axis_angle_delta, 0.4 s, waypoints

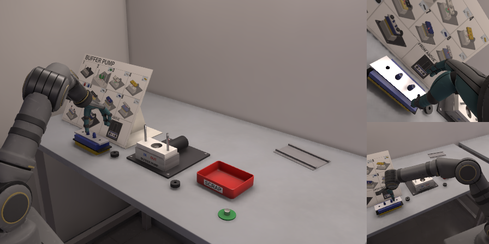R 484 371 940, -1 0 -100, 99 12 -1, 70, tips 13 -2 104, 18 81 105, 4 80 105. Base. Camera -79 -747 1459, 60 70 -38, 76 -65 0

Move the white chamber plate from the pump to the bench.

position: 6.4 -15.3 4.5; rotation: 0.37 -0.91 0.19 0.7; gripper: 6.9; thumb: 0.0 0.0 0.0; index: 0.0 0.0 0.0; middle: 0.0 0.0 0.0
base: 0.0 0.0 0.0
